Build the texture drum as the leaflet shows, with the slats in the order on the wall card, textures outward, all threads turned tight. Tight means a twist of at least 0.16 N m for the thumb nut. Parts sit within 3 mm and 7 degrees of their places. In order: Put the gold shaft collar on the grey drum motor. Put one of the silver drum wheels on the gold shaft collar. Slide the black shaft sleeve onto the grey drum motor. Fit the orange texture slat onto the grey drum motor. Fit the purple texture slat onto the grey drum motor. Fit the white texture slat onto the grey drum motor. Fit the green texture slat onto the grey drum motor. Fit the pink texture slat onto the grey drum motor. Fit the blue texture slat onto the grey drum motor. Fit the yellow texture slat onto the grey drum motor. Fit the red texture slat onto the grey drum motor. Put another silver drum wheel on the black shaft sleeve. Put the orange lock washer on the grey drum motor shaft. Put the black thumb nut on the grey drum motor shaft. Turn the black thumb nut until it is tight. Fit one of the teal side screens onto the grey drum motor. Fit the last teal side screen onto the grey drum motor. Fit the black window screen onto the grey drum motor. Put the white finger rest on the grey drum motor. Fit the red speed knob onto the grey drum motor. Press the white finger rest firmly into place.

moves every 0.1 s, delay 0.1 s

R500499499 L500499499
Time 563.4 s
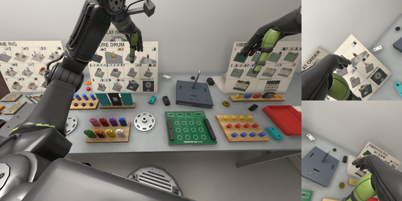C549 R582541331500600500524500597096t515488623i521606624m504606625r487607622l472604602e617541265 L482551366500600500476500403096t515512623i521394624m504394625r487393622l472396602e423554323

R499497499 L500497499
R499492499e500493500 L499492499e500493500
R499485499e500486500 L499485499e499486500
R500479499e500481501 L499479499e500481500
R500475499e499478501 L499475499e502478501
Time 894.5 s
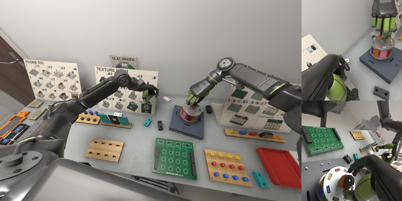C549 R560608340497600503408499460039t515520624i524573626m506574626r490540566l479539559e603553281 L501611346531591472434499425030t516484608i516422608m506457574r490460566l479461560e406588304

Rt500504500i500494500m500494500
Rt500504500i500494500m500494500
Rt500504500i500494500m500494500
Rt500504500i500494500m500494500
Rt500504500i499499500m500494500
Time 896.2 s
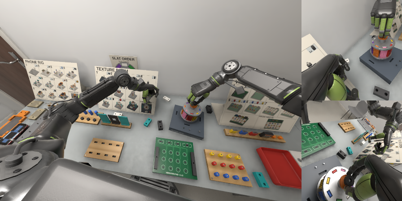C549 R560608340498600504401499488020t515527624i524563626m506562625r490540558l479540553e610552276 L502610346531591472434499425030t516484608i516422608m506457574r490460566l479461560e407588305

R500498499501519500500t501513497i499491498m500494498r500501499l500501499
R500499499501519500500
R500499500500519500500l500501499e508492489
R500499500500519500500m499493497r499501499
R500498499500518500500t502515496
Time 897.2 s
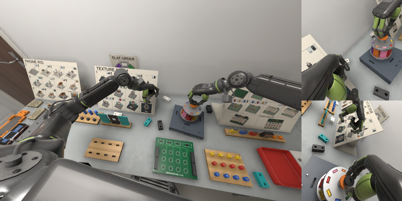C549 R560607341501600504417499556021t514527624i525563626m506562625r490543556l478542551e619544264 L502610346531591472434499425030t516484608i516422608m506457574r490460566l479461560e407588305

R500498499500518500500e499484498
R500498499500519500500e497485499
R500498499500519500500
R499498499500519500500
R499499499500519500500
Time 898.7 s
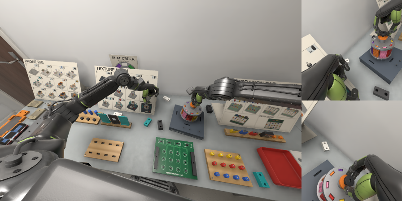C549 R560607340504600501510499600021t515527624i525563625m506562626r490543556l478542551e613534269 L502610346531591472434499425030t516484608i516422608m506457574r490460566l479461560e407588305

R500499498500519500500t502517495i498490497
R499499498500519500500t502516496i498491497
R499499498499518500500t502514497i498491498m500494498
R499499498499518500500t503516496i498490497m500493497e485497513
R500499498500519500500t503518495i498489497m500492497
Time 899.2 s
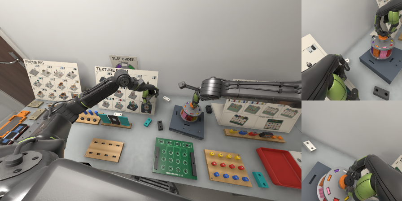C549 R560608340504600500544499590021t514527624i524563626m506562626r490543556l478542551e607534275 L502611346531591472434499425030t516484608i516422608m506457574r490460566l479461560e407588304

R500499498500519499500t504520494i498488496m500490496
R499499498500518500500
R499499498500518500500t503517495i497489497m499492497
R500499499499519500500t503518494i497488496m499491496
R500499499499519500500t503519494e485501511
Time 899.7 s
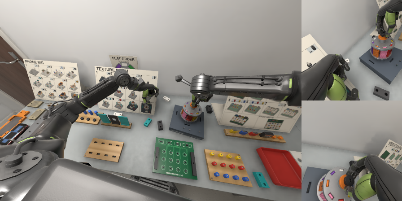C549 R560608340504600499572498569020t515528624i525563626m506562626r490543556l478542551e600534281 L502610346531591472434499425030t516484608i516422608m506457574r490460566l479461560e406588305

R500499498500519500500t502517495i498489496e485500510
R500499498500519500500t502513496i498491497m500494497
R500499499500518500500t502514496i498490497
R499499499500518500500t502516495i498489497m500493497
R500499498500519500500t502519495i498488497m500492497
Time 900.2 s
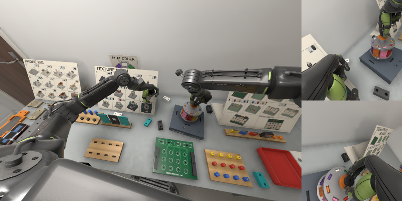C549 R561607340503600497592499539021t515527624i524564626m506562625r490543556l478542551e593535286 L502610346531591472434499425030t516484608i516422608m506457574r490460566l479461560e407588305

R500499498500519500500t502516496i498489497
R500499499500518500500t502515496i498490497m500493498
R500499499500518500500t501513497m500494498e487501507
R500498499500519500500t502515496m500493497e484495507
R500498499500518500500t502514496e486497506
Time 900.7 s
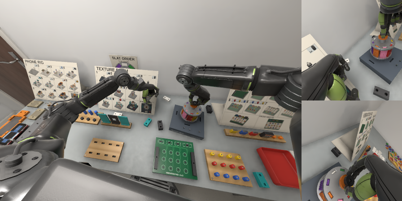C549 R560607340502600496600499504021t515527624i524564626m506563626r490543556l478542551e587537290 L502610346531591472434499425030t516484608i516422608m506457574r490460566l479461560e407588305

R500499499500518500500t502516496e489503505
R500499499500519500500t502518495i498489496m500492497e490506505
R500499499500519500500t502516495m500493497
R500499499500518500500t502514496i499491497
R500499499500518500500i499490497
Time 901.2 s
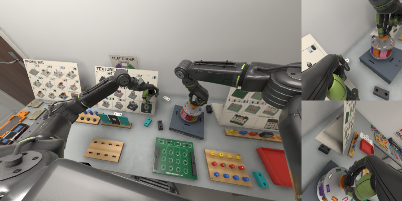C549 R560608340500600496595498469020t514527624i524563626m506563625r490543556l478542551e581538293 L502610346531591472434499425030t516484608i516422608m506457574r490460566l479461560e407588305

R500499499500517500500t503517496i498489497m500492497e490503504
R500499499500515500500t503515496i498490497m500493497e490498503
R500499500501513501500t503517496m500492497e492499503
R500499500501510501500t502515496m499493497
R500498500500505500500t503516496i498489497m499492497
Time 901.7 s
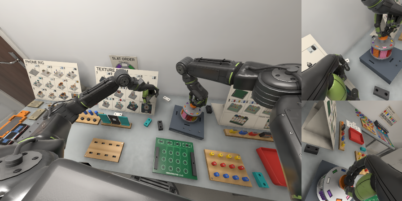C549 R560608340499600496581499441020t514528624i525563626m507563625r490543556l478542551e577540295 L502611346531591472434499425030t516484608i516422608m506457574r490460566l479461560e407588305

Rt503518494i497488496m499490496
Rt504519494i497487496m500490496
R501499499
Rt503515496i498489497m500492497
Rt501506499i499496499m500497499
